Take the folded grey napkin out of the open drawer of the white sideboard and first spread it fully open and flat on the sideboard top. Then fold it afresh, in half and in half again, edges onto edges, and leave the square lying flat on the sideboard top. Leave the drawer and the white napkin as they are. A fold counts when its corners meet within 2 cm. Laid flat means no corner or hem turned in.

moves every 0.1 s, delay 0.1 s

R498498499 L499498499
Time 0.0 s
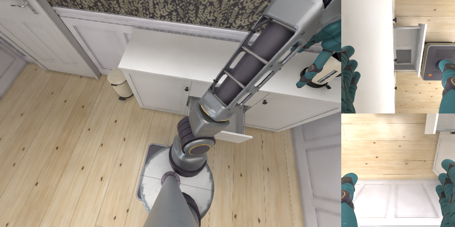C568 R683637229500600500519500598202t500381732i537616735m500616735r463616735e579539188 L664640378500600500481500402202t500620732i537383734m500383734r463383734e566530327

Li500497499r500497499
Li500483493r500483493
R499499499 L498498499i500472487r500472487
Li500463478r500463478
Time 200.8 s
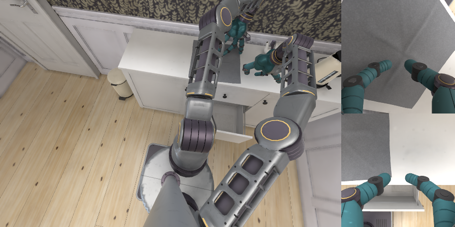C569 R638688400506594533598500481035t500467731i537664706m500530734r463664706e581603270 L597701457473594481414467461030t500531732i537336707m500472734r463336707e545598392

L498501499
L498501499
L498501499
L499501499
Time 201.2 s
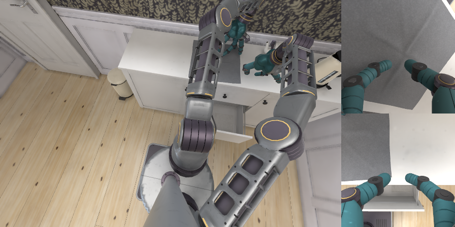C569 R638688400506594533598500481035t500467731i537664706m500530734r463664706e581603270 L597703458473594481414467461030t500531732i537336707m500472734r463336707e545599393

L499502499
L499502499
L498501498
L499500498
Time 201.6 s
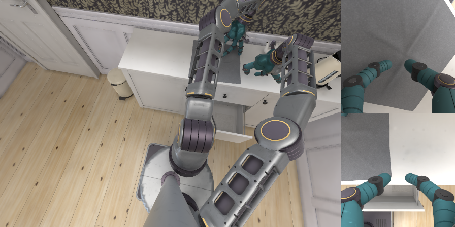C569 R638688400506594533598500481035t500467731i537664706m500530734r463664706e581603270 L597704458473594481414467461030t500531732i537336707m500472734r463336707e545600393

L499499499
hold
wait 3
L498499499
L498500499
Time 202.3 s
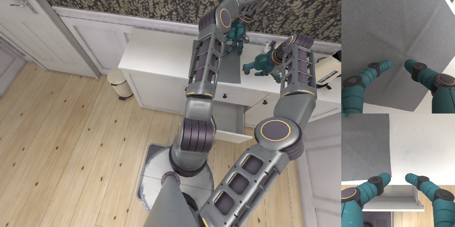C569 R638688400506594533598500481035t500467731i537664706m500530734r463664706e581603270 L597705457473594481414467461030t500531732i537336707m500472734r463336707e545600393

L499501499
L499498499
hold
hold
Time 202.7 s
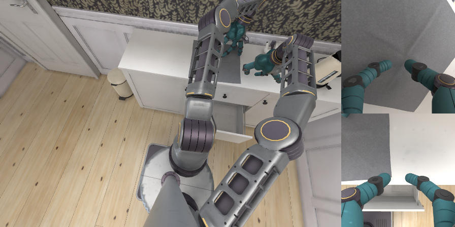C569 R638688400506594533598500481035t500467731i537664706m500530734r463664706e581603270 L597705458474595481414468461030t500531732i537336707m500472734r463336706e545600393

hold
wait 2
L498497498
L499497499
L501497501
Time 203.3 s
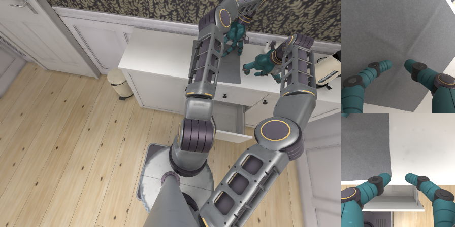C569 R638688400506594533598500481035t500467731i537664706m500530734r463664706e581603270 L597705457473594481414468461030t500531732i537336707m500472734r463336706e545600393

L504497503
L506498504
L508498505
L508498506
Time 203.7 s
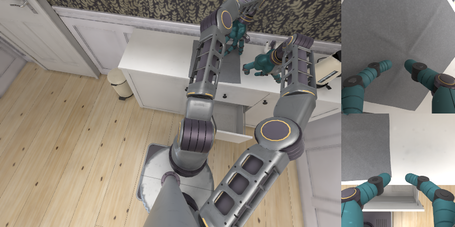C569 R638688400507594533598500481035t500467731i537664706m500530734r463664706e581603270 L599705459473594480414468461030t500531732i537336707m500472734r463336706e548602393

L508498505
L508499505
L508498506
L507499506
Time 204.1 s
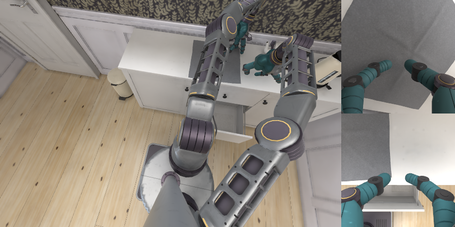C569 R638688400507594533598500481035t500467731i537664706m500530734r463664706e581603270 L603705462474594480414468461030t500531732i537336707m500472734r463336706e556608392

L507499505
L507499504
L506499503
L504499502
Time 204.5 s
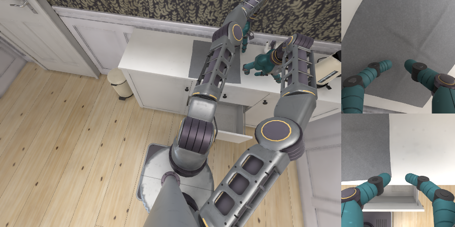C569 R638688400507594534598500481035t500467731i537664706m500530734r463664706e581603270 L607705465474594480414468461030t500531732i537336707m500472734r463336706e565616390

L502499500e541533483
L500500496e530525487
L498501495e514514493
L497501494e505507497
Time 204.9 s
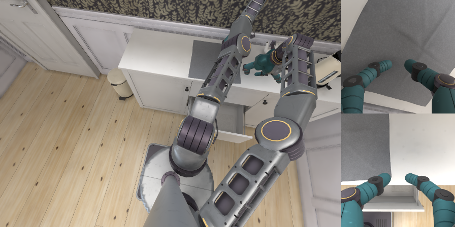C569 R638688400507594533598500481035t500467731i537664706m500530734r463664706e581603270 L609705467474595480413468461030t500531732i537336707m500472734r463336706e578626385

hold
hold
hold
hold
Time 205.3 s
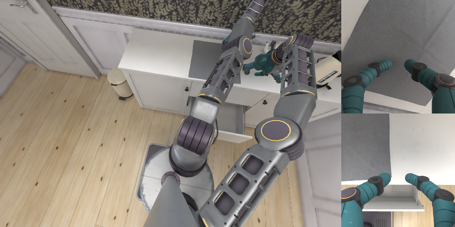C569 R638688400506594533598500481035t500467731i537664706m500530734r463664706e581603270 L610705468474595481413468461030t500531732i537336707m500472734r463336706e580627385

L494499492
hold
hold
Lr500501501
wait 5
L493498496501501500500t500506500m500494501r500502502e478486512
L491496497501503499500t500511500m500488501e455470519
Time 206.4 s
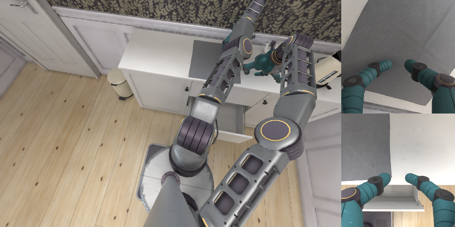C569 R638688400506594533598500481035t500467731i537664706m500530734r463664706e581603270 L610705468474595482413469461030t500531732i537336707m500472734r463335706e580627384

L484492496502505497500t500516500m500484500e446463521
L485486500503507494500t500518500m500482500e450467514
L485486503503508492500t500516500m500485500r500501500
L487482507503509491500m500491500r500499499
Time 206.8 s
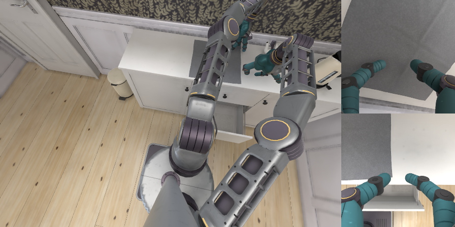C569 R638688399506594533598500481035t500467731i537664706m500530734r463664706e581603270 L606703469475596489409473468066t500548732i537336707m500454735r463337708e558609392

L486482508504509491500
L487482508504509492500
L486481508504509492500
L487481509504509492500
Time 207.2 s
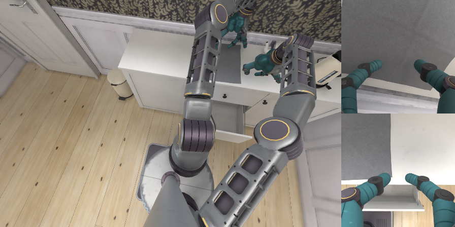C569 R638688400506594533598500481035t500467731i537664706m500530734r463664706e581604270 L601697473484599498403484480079t500555732i537336707m500448735r463335706e540596393

R498498497 L487481510504509492500
L489481510504509493500
L490482509504508494500
L491485507503506495500
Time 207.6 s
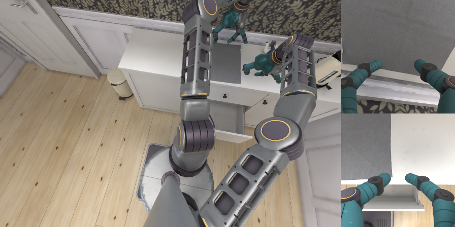C569 R638688399506594533598500481035t500467731i537664706m500530734r463664706e581603270 L597690478495600507400495494080t500555732i537336707m500447735r463336706e527587391

L493488505502505496500
L495492504501503497500
L497495502501502498500
L498497500
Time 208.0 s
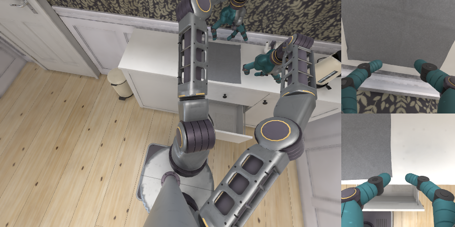C569 R638688399506594533598500481035t500467731i537664706m500530734r463664706e581603270 L595686481501600510400500501080t500555732i537336707m500447735r463336706e520583389

hold
hold
hold
L499502504500501500500
L500507510500504500500
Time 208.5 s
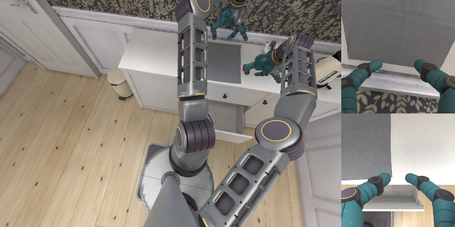C569 R638688399506594533598500481035t500467731i537664706m500530734r463664706e582603270 L595686481501599510400501501080t500555732i537336707m500447735r463336706e519583389

L501513516499506500500
R498499499 L502516520499508500500
L502518520500509500500
L502520519501508500500
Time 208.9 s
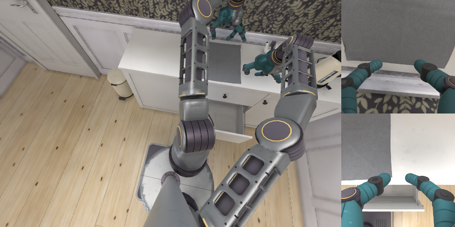C569 R638688400507594534598500481035t500467731i537664706m500530734r463664706e582603270 L596692487502600508401501510080t500555732i537336707m500447735r463336706e524593393

L502522515502505500500
L501524510
L500521505
L499517503
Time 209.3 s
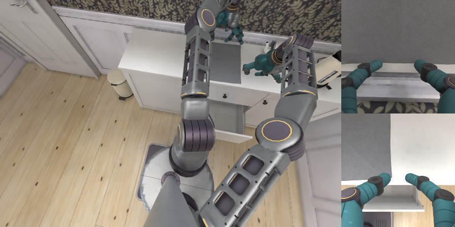C569 R638688399507594534598500481035t500467731i537664706m500530734r463664706e582603269 L597702494503600506402502519080t500555732i537336707m500447735r463336706e531604396

L499511501
L499506499
L499501499
hold
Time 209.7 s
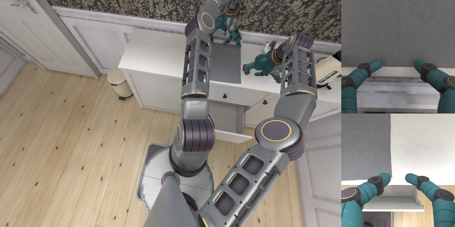C569 R638688399506594533598500481035t500467731i537664706m500530734r463664706e581603269 L597709495502600508402501518080t500555732i537336707m500447735r463336706e531607397

hold
hold
L499499499
L500501499
L500502498
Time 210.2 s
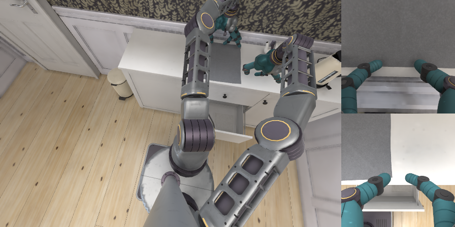C569 R638688399506594533598500481035t500467731i537664706m500530734r463664706e581603270 L597709495502600508402501518080t500555732i537336707m500447735r463336706e530607397

L500502499
L499502499
L499502499
L499503499
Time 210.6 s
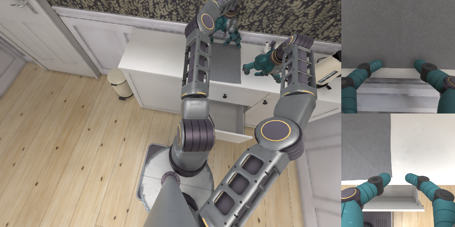C569 R638688399506594533598500481035t500467731i537664706m500530734r463664706e581603270 L597711496502600508402501518080t500555732i537336707m500447735r463336706e531609397

L499503499
hold
hold
hold
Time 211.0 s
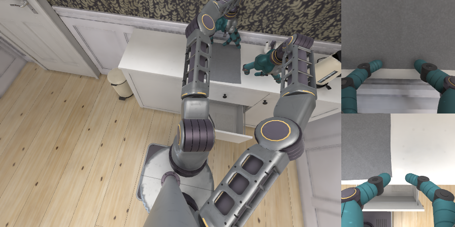C569 R638688400506594533598500481035t500467731i537664706m500530734r463664706e581603270 L598711496502600508402500518079t500555732i537336707m500448735r463336706e532609397

R498498498
Lm500499500
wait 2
Lt500495500m500505500
L499503499
hold
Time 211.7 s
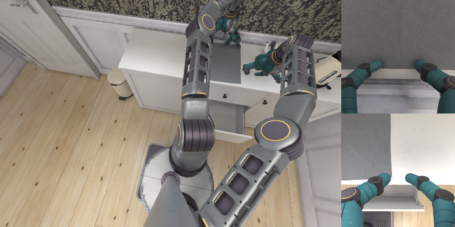C569 R638688400506594533598500481035t500467731i537664706m500530734r463664706e581604270 L598711496501600508402500518078t500555732i537336707m500449735r463336706e532609397

Lt500495500m500505500
Lt500495500m500505500
Lt500495500m500505500
L499503498t500495500m500505500
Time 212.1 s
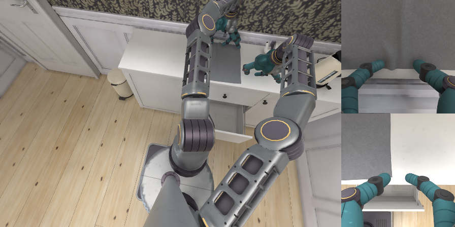C569 R638688400506594533598500481035t500467731i537664706m500530734r463664706e581604270 L598711496501600508402500518070t500552732i537336707m500454735r463336706e532609397

Lt500495500m500505500
Lt500494500m500505500
Lm500505500
Lt500494500m500505500
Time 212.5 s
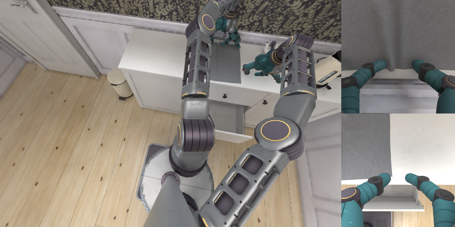C569 R638688400506594533598500481035t500467731i537664706m500530734r463664706e582604270 L597711496501600509402500518063t500550732i537336707m500459734r463336706e532609397

L500503498499500498500m500505500
Lt500494500m500505500
Lt500494500m500505500
Lm500505500
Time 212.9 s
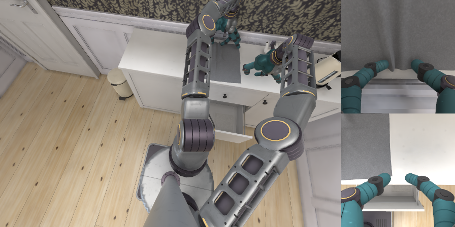C569 R638688400506594533598500481035t500467731i537664706m500530734r463664706e582603270 L597711496501600508402500518054t500547732i537336707m500464734r463336706e533610397

Lt500494500m500505500
Lt500494500m500505500
Lm500505500
Lt500494500m500505500
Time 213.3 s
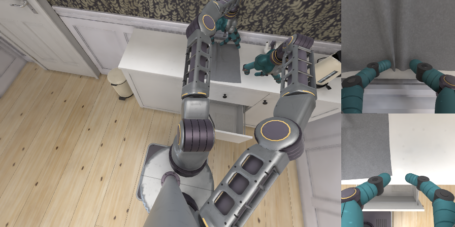C569 R638688400506594533598500481035t500467731i537664706m500530734r463664706e582604270 L597711496501600508402499518044t500543732i537336707m500470734r463336706e533610397

Lt500494500m500505500
Lm500505500
Lt500494500m500505500
Lt500494500m500505500
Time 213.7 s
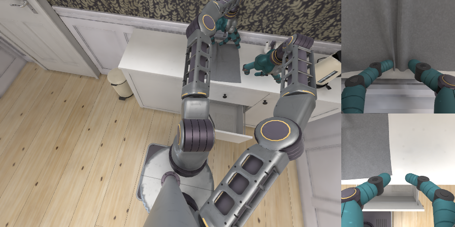C569 R638688400506594533598500481035t500467731i537664706m500530734r463664706e582604270 L597711496501600508402499518035t500540732i537336707m500476735r463336706e533610397

Lt500494500m500505500
Lt500494500m500505500
L501503498t500494500m500505500
Lt500494500m500505500
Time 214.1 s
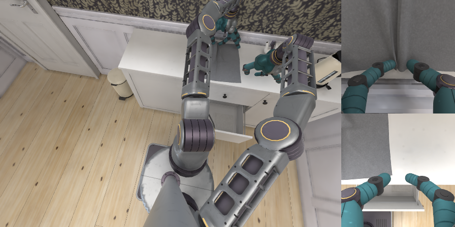C569 R638688400506594533598500481035t500467731i537664706m500530734r463664706e582604270 L597711496501600508402499518025t500535732i537336707m500482735r463336706e533610397

Lt500494500m500505500
Lt500494500m500505500
Lt500494500m500505500
Lt500494500m500505500
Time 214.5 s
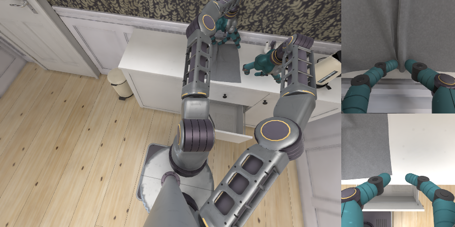C569 R638688400506594533598500481035t500467731i537664706m500530734r463664706e582604270 L597711496501600508402500518015t500531732i537336707m500488735r463336706e533610397

Lt500494500m500505500
Lt500494500m500505500
Lt500494500
Lt500494500
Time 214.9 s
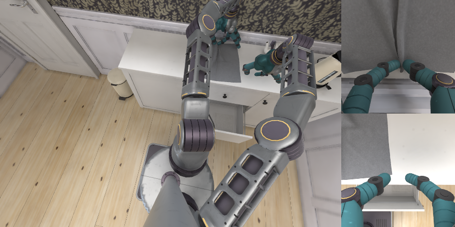C569 R638688400506594533598500481035t500467731i537664706m500530734r463664706e582604270 L597711496501600508402500518004t500526732i537336707m500493735r463336706e533610397

Lt500494500
Lt500494500
Lt500493499
Lt500493499
L501503498t500497499m500503499
Lt500490496i500504504m500515493r500505504
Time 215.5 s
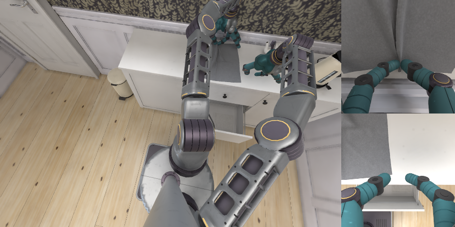C569 R638688400506594533598500481035t500467731i537664706m500530734r463664706e582604270 L597711496501600508402500518000t500520733i537336707m500492736r463336706e533610397

Lt500483493i500510508m500526487r500510508
Lt500477489i500510508m500534481r500510508
L500503498i500510508r500510508
Lt500477490i500510507m500533482r500510507
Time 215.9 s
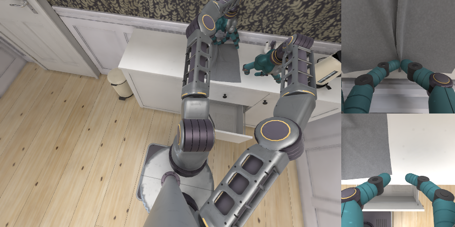C569 R638688400506594533598500481035t500467731i537664706m500530734r463664706e582604270 L597711496502600508402500518000t500520732i537346715m500493735r463345714e533610397

Li500510507r500511507
L500503498i500511507r500511507
Li500511507r500511507
Li500511506r500511506
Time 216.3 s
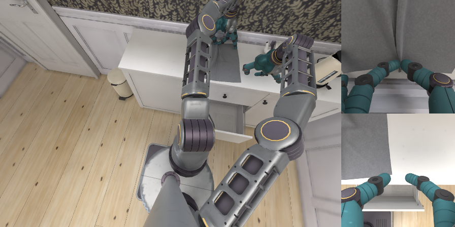C569 R638688400506594533598500481035t500467731i537664706m500530734r463664706e582604270 L597711496502600508402500518000t500520732i537358723m500493735r463358723e532610397

Li500511506r500511506
Li500509504r500511506
L500504498i500508504r500509504
Li500506503
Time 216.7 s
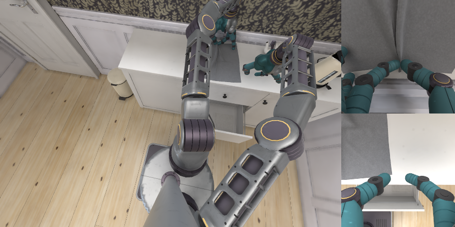C569 R638688400506594533598500481035t500467731i537664706m500530734r463664706e582604270 L597711496502600508402500518000t500520732i537371730m500493735r463372730e532610397

L500503498
hold
hold
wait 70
L500499498500500500500t500478491i500499499m500531483r500498500
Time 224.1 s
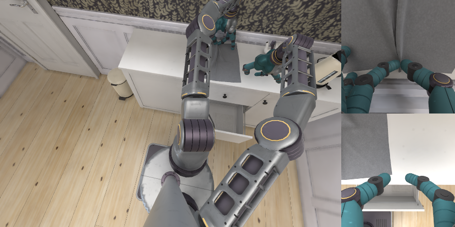C569 R638688400506594533598500481035t500467731i537664706m500530734r463664706e582604270 L597711496502600508402500518000t500520732i537375732m500493735r463376732e532610397

L500500498t500487494i500487493m500517490r500486494
L500499498501500500500t500500498i500478488m500495497r500478488
L499498498501500501500t500507500i500471482m500482500r500475485
L500497498t500510500i500475483m500481500r500479486
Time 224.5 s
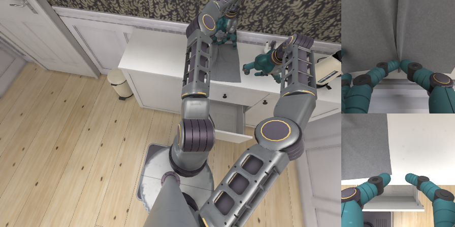C569 R638688399506594533598500481035t500467731i537664706m500530734r463664706e581603270 L598711496501600508402499518000t500519731i537359724m500491733r463359724e532609397

L501497498500500501500t500509501i500481486r500482486
L501498498t500504500m500495500r500488490
L502498498500500501500
L501498498501500502500
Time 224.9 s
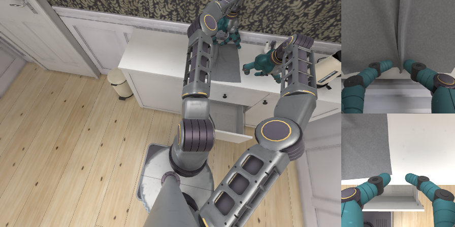C569 R638688399506594533598500481035t500467731i537664706m500530734r463664706e581603270 L599711495499600508402498518026t500528732i537337707m500474734r463338708e534609397

L501498498
hold
Lm500500501
Lt500498500i500500499m500502500r500501501
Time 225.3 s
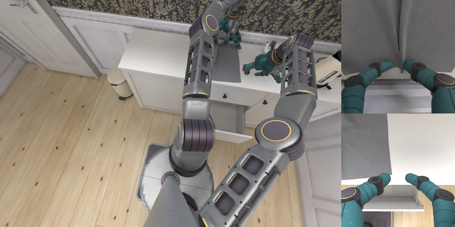C569 R638688399506594533598500481035t500467731i537664706m500530734r463664706e581603270 L599711495498600509402496518025t500528732i537337708m500474734r463336707e536609397

Lt500496499i500503503m500506498r500507506
Lt500494498i500509507m500508497r500510508
Lt500501501i500494494m500498501r500498498
Lt500503501i500493494
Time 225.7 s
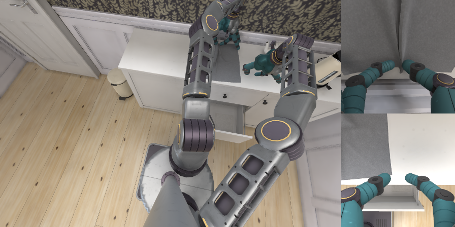C569 R638688399506594533598500481035t500467731i537664706m500530734r463664706e581603270 L599711495498600509402496518016t500524731i537344714m500480732r463344713e536609397

hold
L499499499i500498498
L499501499
L499503499
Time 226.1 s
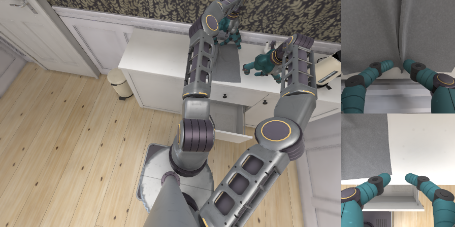C569 R638688399506594533598500481035t500467731i537664706m500530734r463664706e581603270 L599711495498600509402496518023t500528732i537336707m500476734r463336707e536609397

Lm500498501
Lm500497501
hold
Lm500496502
Lm500496502
hold
Lm500495502
Lt500498500m500499502
Lt500495500m500502501
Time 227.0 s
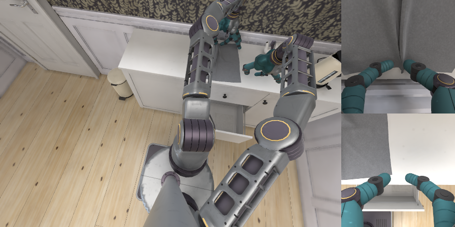C569 R638688400506594533598500481035t500467731i537664706m500530734r463664706e581604270 L599711496498600509402496518023t500528732i537336706m500476734r463336707e536610397

L498503499m500503501
Lt500495500m500503501
L497502499500499501500t500495500m500504501
Lt500495500
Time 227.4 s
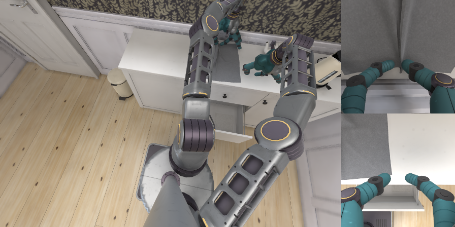C569 R638688400506594533598500481035t500467731i537664706m500530734r463664706e581604270 L600711496498600509402497518016t500523732i537336706m500479734r463336707e536610397

L497503499t500495500m500505500
Lt500495500m500505500
L496503499t500495500
Lt500496500m500504500
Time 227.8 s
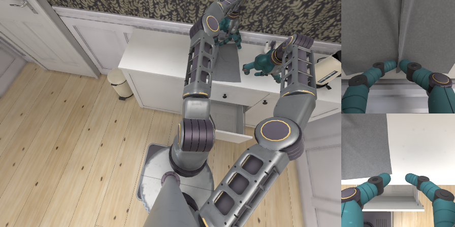C569 R638688400506594533598500481035t500467731i537664706m500530734r463664706e581603270 L599711496498600509402496517005t500517732i537336706m500484734r463336707e537610397

Lt500496500m500504500
Lt500496500
L500502498t500496500m500504500
Lt500495500
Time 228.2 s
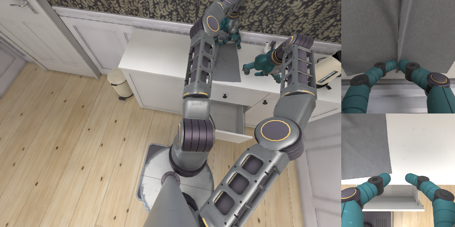C569 R638688400506594533598500481035t500467731i537664706m500530734r463664706e581603270 L599711496497600509402495517000t500515732i537336706m500486734r463336707e537610397

L500503498t500494500m500505500
Lt500494497i500501501m500507497r500501501
Lt500486493i500508507m500520491r500507506
L500503498t500478489i500510508m500532484r500510508
Lt500476489i500510508m500534483r500510508
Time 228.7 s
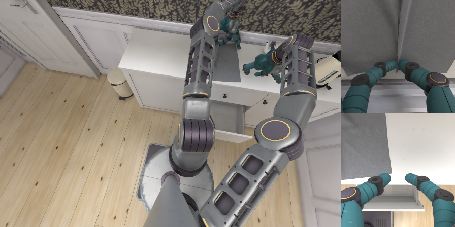C569 R638688400506594533598500481035t500467731i537664706m500530734r463664706e581604270 L599711496497600509402495517000t500514732i537340710m500487735r463340710e537610397

Li500510508r500510508
Li500510507r500510507
Li500511507r500511507
Li500511507r500511507
